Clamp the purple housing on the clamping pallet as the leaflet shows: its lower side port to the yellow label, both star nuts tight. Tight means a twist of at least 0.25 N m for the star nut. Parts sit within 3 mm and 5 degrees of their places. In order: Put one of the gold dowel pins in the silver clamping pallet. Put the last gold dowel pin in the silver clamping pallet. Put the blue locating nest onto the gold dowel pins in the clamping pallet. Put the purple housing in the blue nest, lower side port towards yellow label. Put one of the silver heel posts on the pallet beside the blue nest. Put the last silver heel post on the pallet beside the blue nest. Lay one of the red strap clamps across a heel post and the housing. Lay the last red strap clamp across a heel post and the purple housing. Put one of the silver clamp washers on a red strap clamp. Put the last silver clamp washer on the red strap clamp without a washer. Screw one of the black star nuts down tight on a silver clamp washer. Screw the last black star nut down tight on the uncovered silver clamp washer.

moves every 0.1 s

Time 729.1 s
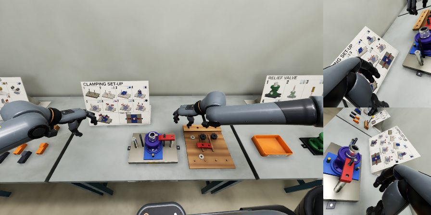C547 R524628348497600506409495542046t517515624i526578625m506578625r487540566e609542285 L409616328503600501453502412057t517490624i527416625m506416625r487460567e367548227 E496547

R512503506502477499500
R510503504501477499500e496502506
R511503502501475499500e501516502
R514505501501471499500
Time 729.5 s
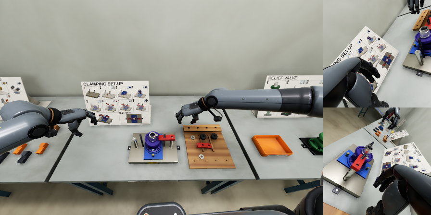C547 R529630349496600508400496506046t517515624i526578625m506578625r487540566e608541287 L410616328503600501453502412057t517490624i527416625m506416625r487460567e367549226 E496547

R516505499501468500500
R517505497501467501500
R518507496502467500500
R519507495502467500500
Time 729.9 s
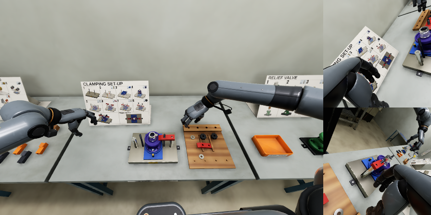C547 R536632347491599509410495458046t517515624i526578625m506578625r487540566e607548289 L410616328503600501453502412057t517490624i527416625m506416625r487460567e367549226 E496547

R521508492501467500500e494508509
R523509491501468500500e493506508
R524511489501468501500e495506506
R526512486501468501500
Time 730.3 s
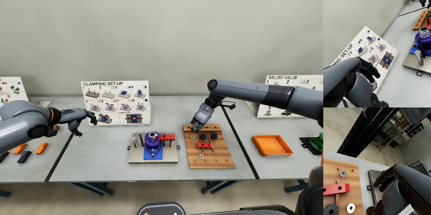C547 R546635342485599505440495420046t517515624i526578625m506578625r487540566e604551292 L410616328503600501453502412057t517490624i527416625m506416625r487460567e367549226 E496547

R528514482501468501500
R531517479500467500500
R532522479500469500500
R531529481500472501500
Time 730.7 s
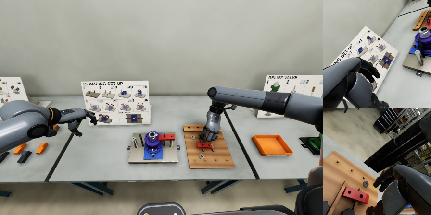C547 R559644333481598499483495401046t517515624i526578625m506578625r487540566e605554291 L410616328503600501453502412057t517490624i527416625m506416625r487460567e367549226 E496547

R524529486500478500500
R513524492500485500500e496508503
R506517497500491499500
hold
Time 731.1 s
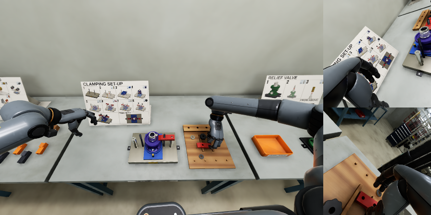C547 R565653329481598495504495400046t517515624i526578625m506578625r487540566e603558292 L410616328503600501453502412057t517490624i527416625m506416625r487460567e367549226 E496547

R500502499
hold
R501500499500500500500
hold
